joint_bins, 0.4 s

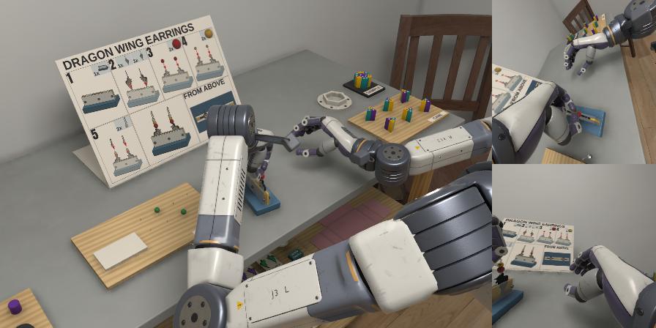R joints 56 29 -91 101 -39 -56 134, 614 34 70, 63 57 -52, 71 -18 68, 30, tips 15 25 124, 21 69 125, 4 69 125, -12 70 122, -27 72 109. L joints 34 39 -23 110 64 -80 -12, 540 182 85, 5 -6 -100, -64 76 -8, 0, tips 17 -34 107, 19 -54 108, 7 -44 68, -10 -41 61, -22 -40 55. Torso joints 682. Base. Camera -148 599 715, 70 -39 -60, -48 -88 0

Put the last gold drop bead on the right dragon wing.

128 128 128 128 128 128 128 79 128 128 128 128 128 128 128 128 128 128 128 128 128 128 128 128 128 128 128 128 128 128 32 128 134 128 127 117 128 128 128 130 128 128 129 128 128 130 128 128 128 128
